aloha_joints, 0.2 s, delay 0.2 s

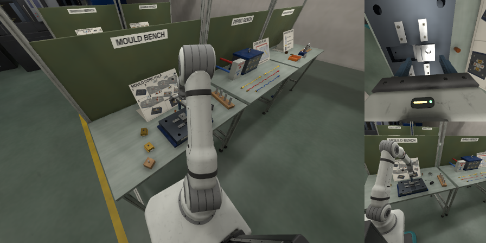R joints 23 32 100 0 47 -122, 564 -210 125, 0 0 -100, 99 17 0, 74. Torso joints 533. Base. Head -29 47. Camera -7 112 714, 60 -33 -73, -48 -88 0
[0.393, 0.566, 1.746, -0.004, 0.825, -2.130, 0.67, 0.533, 0.000, 0.000, 0.000, -0.501, 0.818]

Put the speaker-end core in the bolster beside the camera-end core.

[0.393, 0.556, 1.738, -0.004, 0.845, -2.130, 0.67, 0.533, 0.000, 0.000, 0.000, -0.500, 0.820]
